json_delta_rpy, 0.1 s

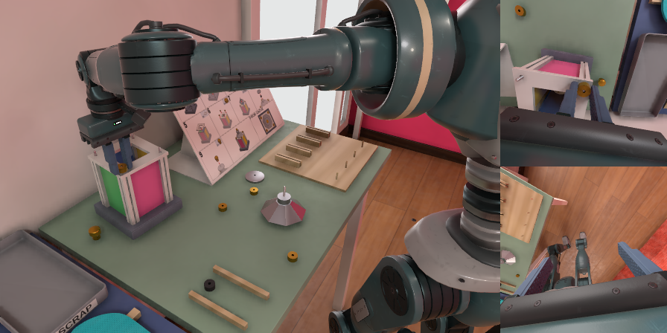R 357 -215 383, 0 0 -100, 0 -100 0, 110. L 240 661 174, 0 0 -100, -63 77 0, 21. Base. Camera -458 493 614, 82 -12 -55, -15 -99 0

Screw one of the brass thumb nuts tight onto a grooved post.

{"left": {"position": {"x": 0.5, "y": -0.1, "z": 0.0}, "rotation": {"roll": -0.2, "pitch": 0.0, "yaw": -0.1}, "grip": 0.32}}
